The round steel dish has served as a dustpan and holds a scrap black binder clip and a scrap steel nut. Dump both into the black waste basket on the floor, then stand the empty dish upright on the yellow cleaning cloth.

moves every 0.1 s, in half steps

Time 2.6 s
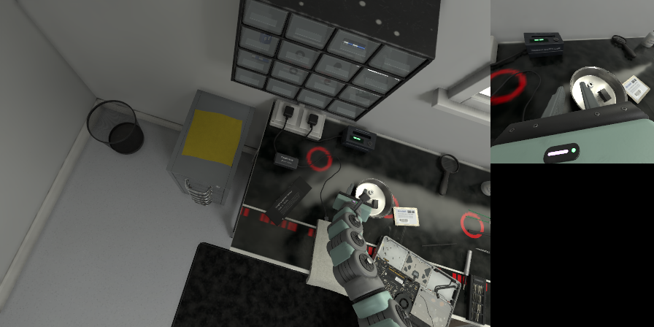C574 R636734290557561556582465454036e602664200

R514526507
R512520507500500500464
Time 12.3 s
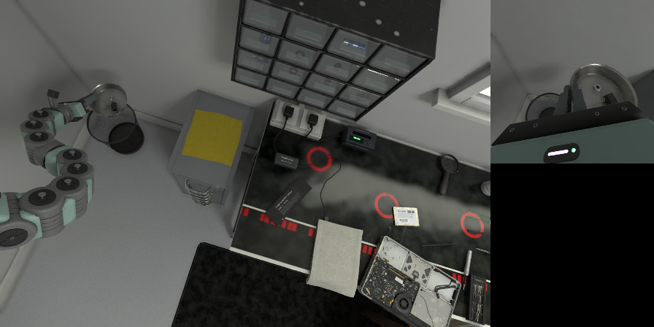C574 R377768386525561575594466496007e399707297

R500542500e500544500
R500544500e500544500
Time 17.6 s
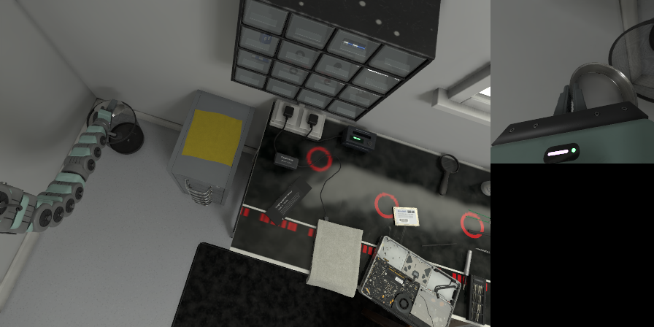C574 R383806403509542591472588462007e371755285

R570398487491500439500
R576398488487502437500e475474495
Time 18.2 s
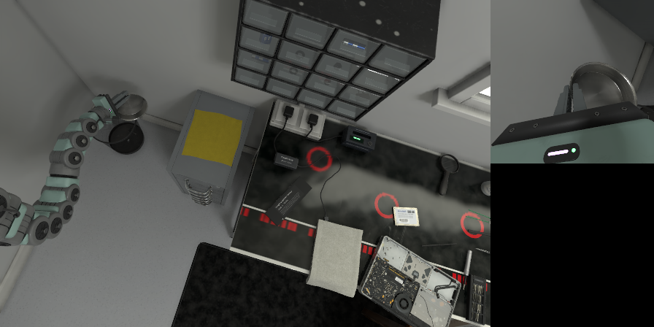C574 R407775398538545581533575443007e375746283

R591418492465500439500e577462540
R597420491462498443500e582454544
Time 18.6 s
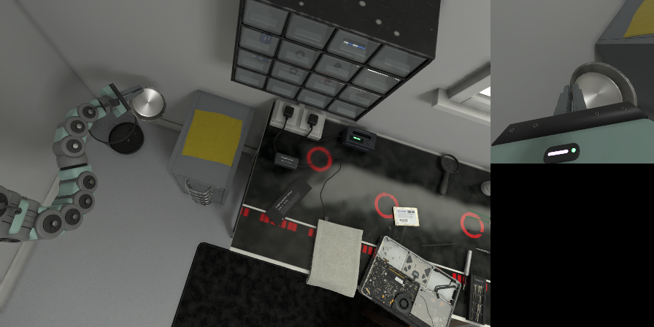C574 R427759394556548568558537427007e393737291

R613442471452500457500e579436539
R615452464452500464500e574438532
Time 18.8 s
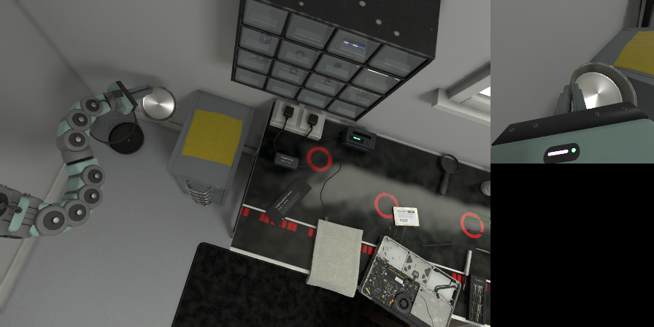C574 R438753391563550559562514423007e401730295

R618458458452502472500e569440524
R616468447458506480500e563448516
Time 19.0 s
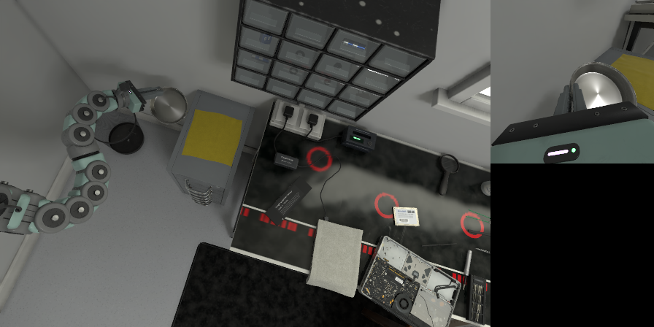C574 R450749387568553550562494422007e408724297

R615478438462510487500e558454507
R614494436467510493500e553464501
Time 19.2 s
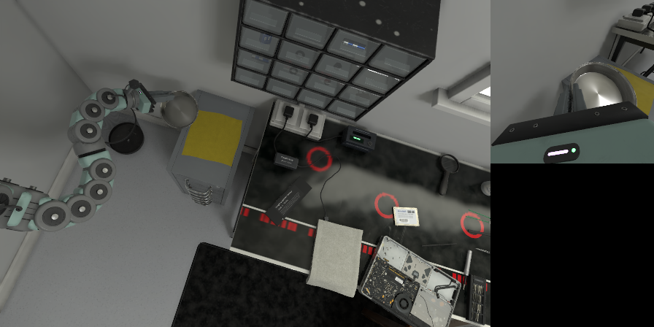C574 R462747380572556541559481422007e414719297

R613510435470510498500e549474494
R604534443478508500500
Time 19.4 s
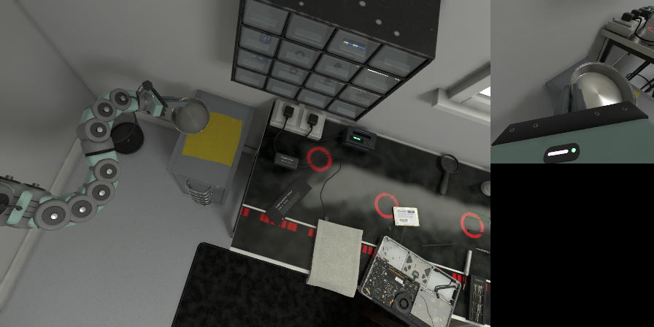C574 R473748374574559532557472422007e419716296

R593558455486506497500
R573568469493502497500
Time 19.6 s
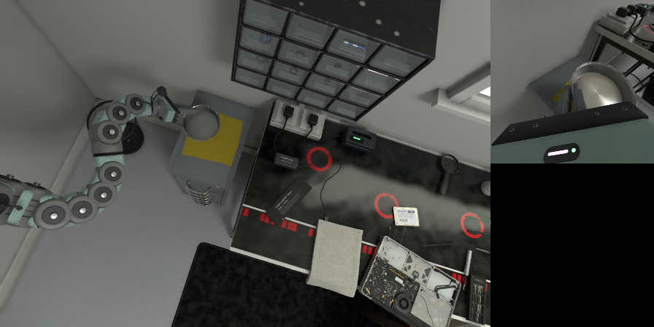C574 R481752370574561528555469423007e423717294

R554566476
R537550487
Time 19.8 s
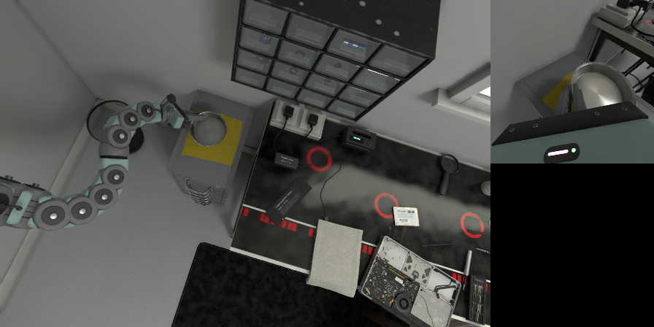C574 R488760367574561527555467423007e424719292

R523532495
R512516497
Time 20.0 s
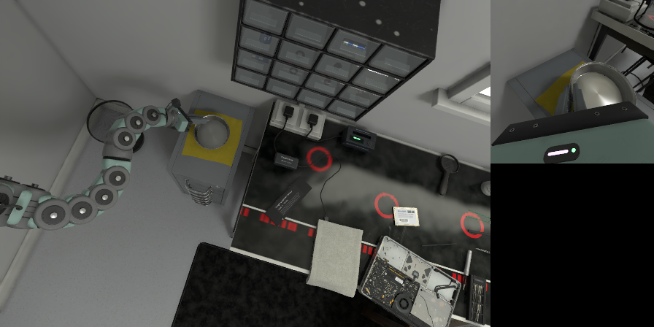C574 R492766366574561527555467423007e424721292

hold
hold
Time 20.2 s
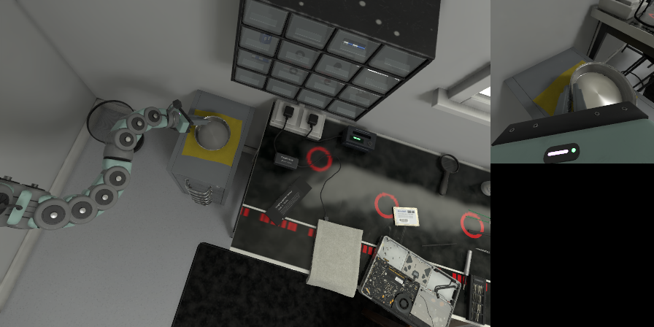C574 R493766365574561527555467423007e424721292

R502496503499500498500
hold
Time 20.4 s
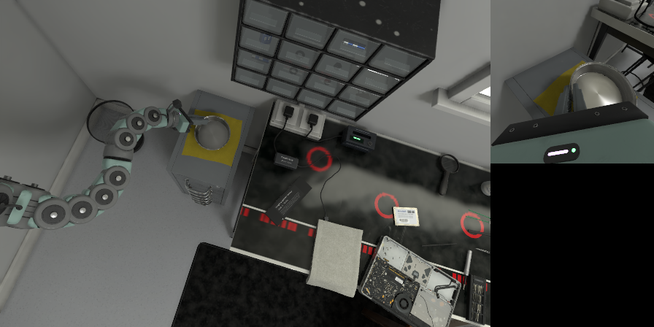C574 R493766366574561527555467423007e424721292

R501500502496500498500
R500506500
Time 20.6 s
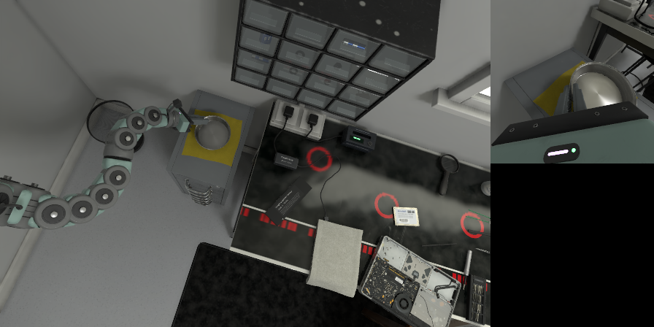C574 R493766366575561526555466423007e424721293

R500508500
R500510500
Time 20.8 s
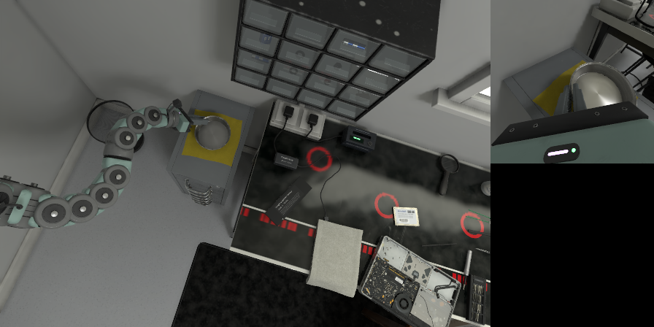C574 R493767366575561526555466424007e424722293

R500510500
R502510499
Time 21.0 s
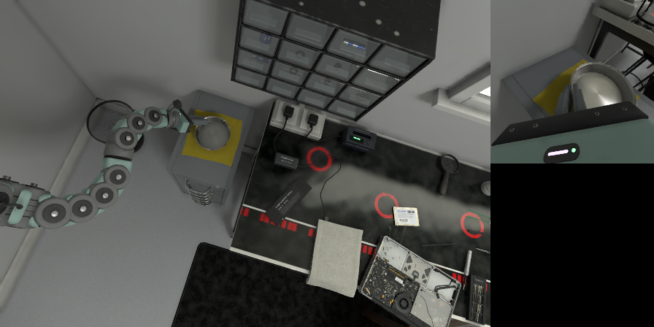C574 R493769366575561526555466424007e424722293

R501510497
R501510497
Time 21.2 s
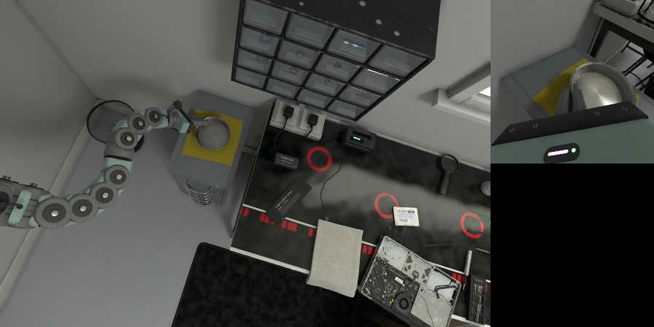C574 R493770366575561526555466424007e423723293

R500510500
R500510500
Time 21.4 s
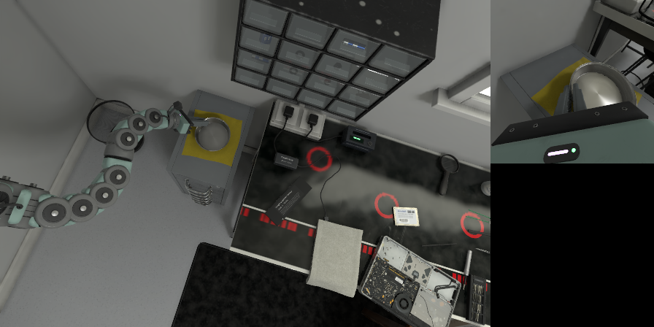C574 R493771366575561526555466424007e423723293

R500510500
R500510500
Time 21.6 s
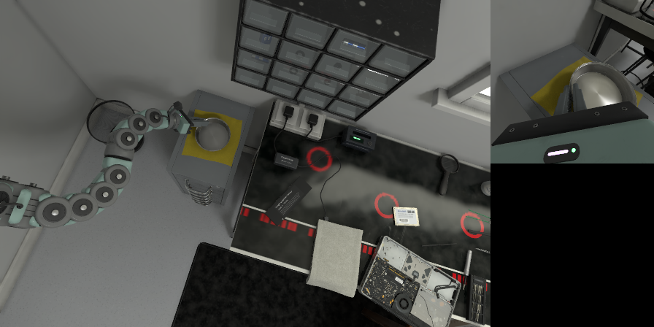C574 R493772366575561526555465424007e423724293

R499498498
hold
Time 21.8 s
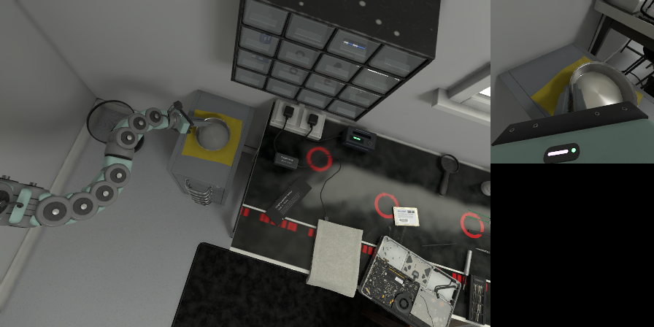C574 R493772366575561526555465424007e423724294

hold
hold
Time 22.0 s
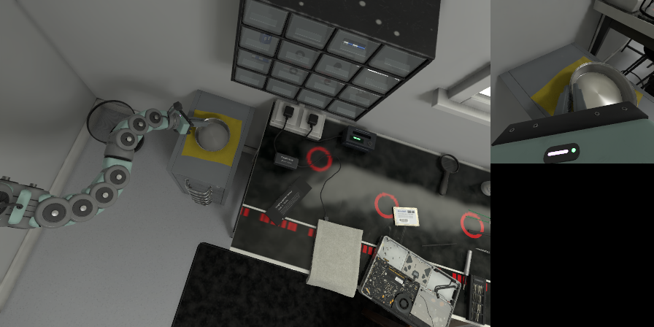C574 R493772366575561526555466424007e423724293

hold
hold
R501500502500500500523
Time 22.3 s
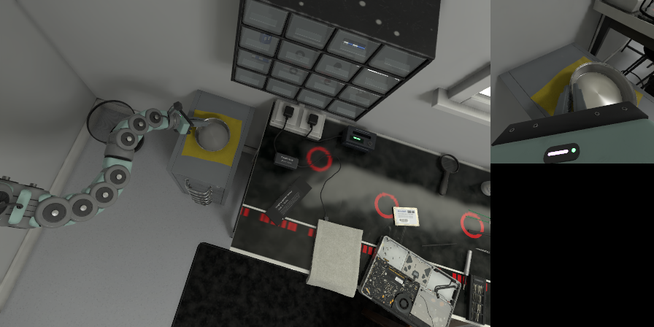C574 R493772366575561526555465424007e423724293

hold
hold
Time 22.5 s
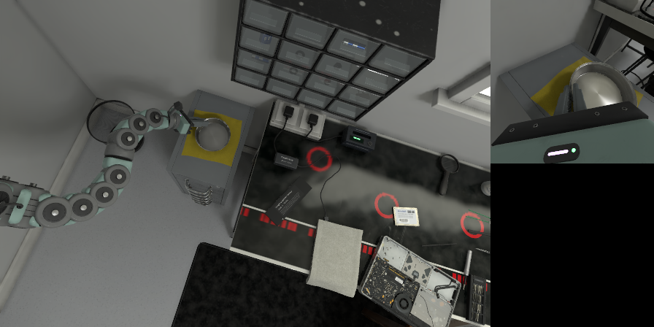C574 R493772366575561526555466424007e423723293

hold
hold
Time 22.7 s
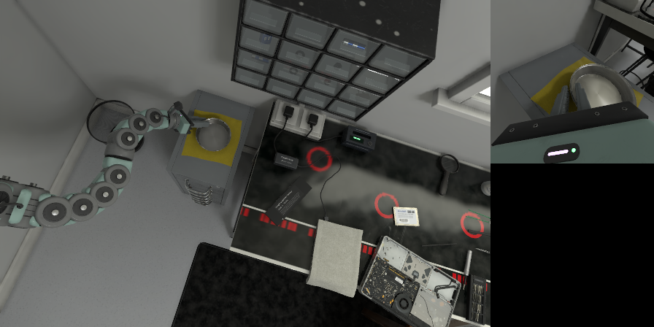C574 R493772366575561526555466424016e423723293

hold
hold
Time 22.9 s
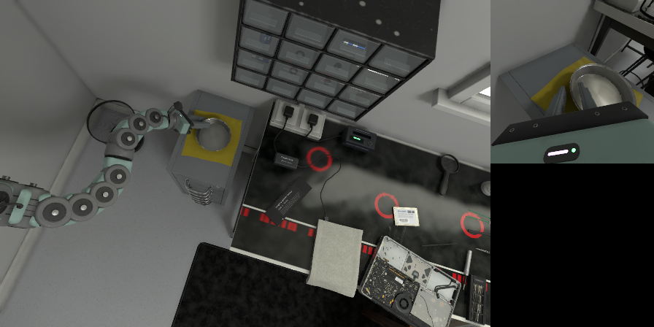C574 R493772366575561526555465424030e423724293

hold
R497496499502500499506
R492486498
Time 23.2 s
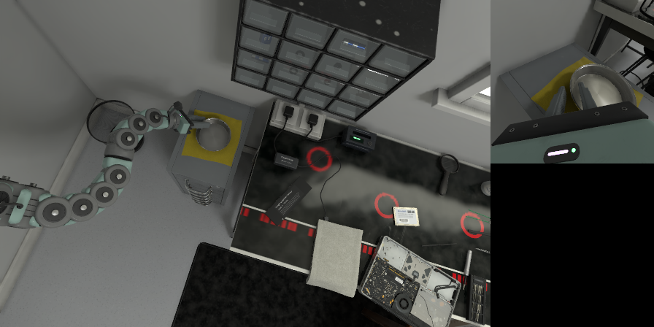C574 R493771366575561526555466424030e423724293

R484472498
R476456499
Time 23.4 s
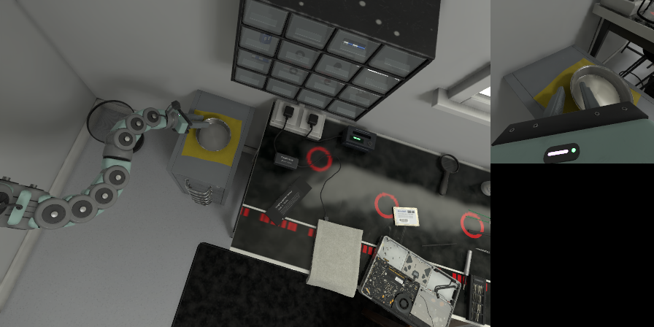C574 R491769366575560527554466423036e423722292

R465442502498500501540
R456428503498500501540
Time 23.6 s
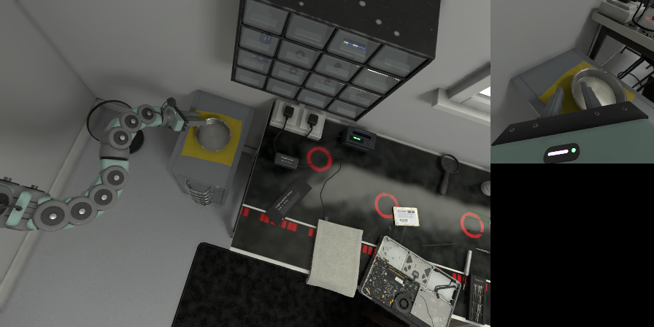C574 R487762366575561526555466424044e423719292

R456420503500500500540e496470505
R464428500500502500540
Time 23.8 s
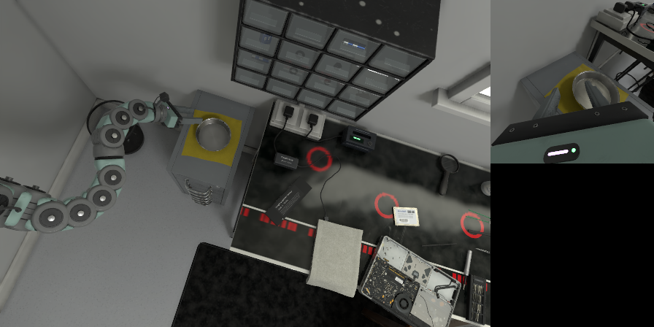C574 R482754366575560527555466424062e423716291

R471440500498502501540
R481454503498500501538
